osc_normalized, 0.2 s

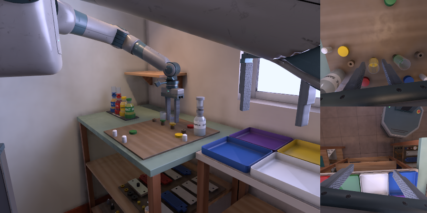R 541 -325 252, 0 0 -100, 0 100 0, 128. L 624 283 63, 0 0 -100, -21 98 0, 53. Base. Camera 133 -619 374, 41 88 -23, 90 -43 -3

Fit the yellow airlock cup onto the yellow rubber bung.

[0.000, 0.000, 0.000, 0.000, 0.000, 0.000, -1.00, 0.000, 0.000, 0.000, 0.000, 0.000, 0.000, 0.56, 0.000, 0.000, 0.000]
